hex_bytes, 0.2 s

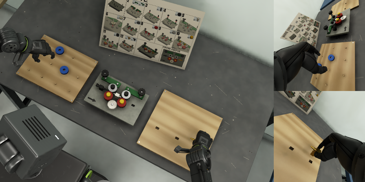R 346 1316 295, 4 100 8, 46 -9 88, 3, tips 13 29 104, 13 50 105, 5 38 53, -9 35 48, -18 35 43. L -278 1248 610, 0 100 0, -95 0 -31, 28, tips 12 -12 104, 12 -67 105, 5 -37 62, -8 -34 55, -18 -33 50. Base. Camera 1396, 7 93 36, 100 -8 0

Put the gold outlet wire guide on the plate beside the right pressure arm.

A328347627FC7F0802FFF800800800800800800800800800800800800800800800800800800800800800A6A800800800800800800800800800800800800800800800800800800
